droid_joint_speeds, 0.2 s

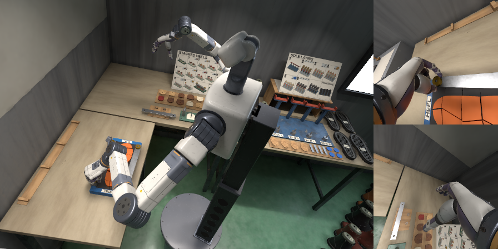R joints 72 62 -43 112 -112 94 -141, 538 -318 432, 0 0 -100, 100 0 0, 96, tips 15 -12 123, 21 106 124, 4 106 125, -13 107 122, -28 104 102. L joints 25 54 -53 108 15 -84 96, 488 346 54, 0 0 -100, -68 -73 0, 5, tips 0 -32 125, 30 -60 125, 6 -44 69, -10 -41 62, -21 -40 56. Torso joints 817. Camera -39 786 1066, 22 -70 -68, -89 -43 16

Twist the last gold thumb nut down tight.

[-0.01, 0.01, 0.01, 0.00, 0.01, -0.01, -0.01, 0.00, 0.000, 0.000, 0.000, 0.000, 0.000, 0.000, 0.000, 0.000, 0.000, 0.000, 0.000, 0.000, 0.000, 0.000, 0.000, 0.00, 0.00, 0.00, 0.01, 0.00, -0.01, 0.00, 0.92, -0.005, 0.015, 0.001, 0.006, -0.016, 0.000, 0.000, 0.000, 0.000, 0.000, 0.000, 0.000, 0.000, 0.000, 0.000, 0.000]
